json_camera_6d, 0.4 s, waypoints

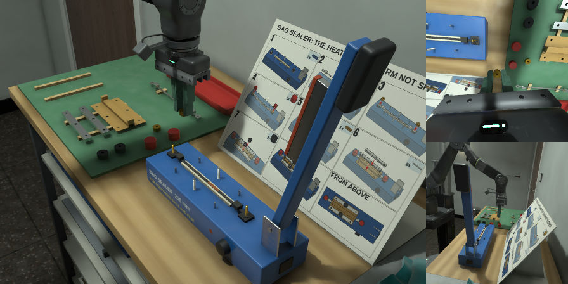R -60 -72 929, -1 84 55, -72 -39 58, 17. Base. Camera 571, 1 -83 -55
{"arm": {"position": [-0.060, -0.072, 0.929], "rotation": [-0.697, 0.388, -0.602, -0.717, -0.386, 0.581], "gripper": 0.017}, "base": [0.000, 0.000, 0.000]}

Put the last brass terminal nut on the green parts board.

{"arm": {"position": [-0.094, -0.101, 1.013], "rotation": [-0.791, 0.331, -0.514, -0.611, -0.439, 0.658], "gripper": 0.000}, "base": [0.001, 0.001, 0.000]}
